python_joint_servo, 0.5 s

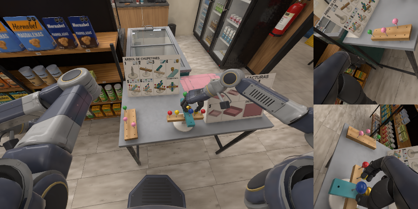R joints 59 80 -89 96 103 -67 -48, 452 -179 1032, 1 -7 -100, 17 98 -6, 36, tips 15 22 125, 24 72 125, 7 72 125, -10 41 66, -22 40 59. L joints 10 86 98 101 -62 -113 -142, 335 437 1021, -1 0 -100, -84 55 1, 96, tips 15 12 123, 21 -106 124, 4 -106 125, -13 -107 122, -28 -104 102. Torso joints 665. Base. Head 0 52. Camera 109 0 1519, 61 0 -79, 0 -100 0
right.servo_j([1.037, 1.398, -1.553, 1.684, 1.802, -1.176, -0.840])
right.gripper.move(0.036)
right.move_thumb(0.015, 0.022, 0.125)
right.move_index(0.024, 0.072, 0.125)
right.move_middle(0.007, 0.072, 0.125)
right.move_ring(-0.010, 0.041, 0.066)
right.move_little(-0.022, 0.040, 0.059)
left.servo_j([0.180, 1.493, 1.713, 1.768, -1.090, -1.974, -2.487])
left.gripper.move(0.096)
left.move_thumb(0.015, 0.012, 0.123)
left.move_index(0.021, -0.106, 0.124)
left.move_middle(0.004, -0.106, 0.125)
left.move_ring(-0.013, -0.107, 0.122)
left.move_little(-0.028, -0.104, 0.102)
torso.move(0.665)
base.move(0.000, 0.000, 0.000)
head.move(0.001, 0.908)

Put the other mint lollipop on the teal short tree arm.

right.servo_j([0.836, 1.471, -1.537, 1.667, 1.756, -1.082, -0.559])
right.move_thumb(0.015, 0.021, 0.124)
right.move_index(0.024, 0.073, 0.126)
left.servo_j([0.180, 1.494, 1.712, 1.767, -1.091, -1.974, -2.486])
